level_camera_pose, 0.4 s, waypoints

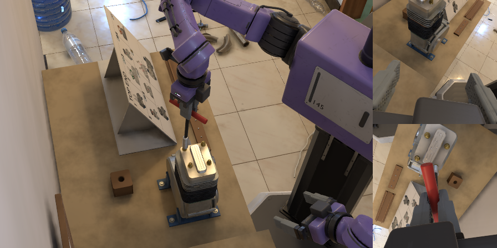R 58 1137 884, 0 100 0, -61 0 -79, 13. L 313 1227 664, -53 59 61, 75 0 66, 94. Base. Camera 1592, 4 80 60, 100 -5 0
R514784471500600500439500421013 L578807416447559561575500566094 B500500500

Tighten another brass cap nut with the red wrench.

R514784471500600500529500404011
